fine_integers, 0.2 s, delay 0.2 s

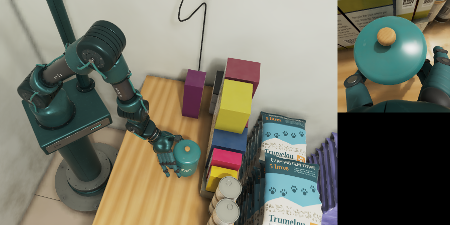R 473 364 85, 55 45 -70, 60 -80 -4, 92, tips 0 -59 145, 35 87 140, 12 53 147, -12 49 147, -35 86 141. Camera 875 46 1157, -47 30 -83, 53 85 1
47292,36370,8497,-25376,-8182,-10364,9189,0,-5910,14501,3455,8747,14018,1152,5265,14661,-1152,4933,14677,-3454,8643,14121

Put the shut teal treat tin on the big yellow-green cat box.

46992,36554,14098,-25381,-8193,-10385,7689,0,-2463,14313,3455,7900,14409,1152,2502,14438,-1151,2277,14362,-3454,8394,14273
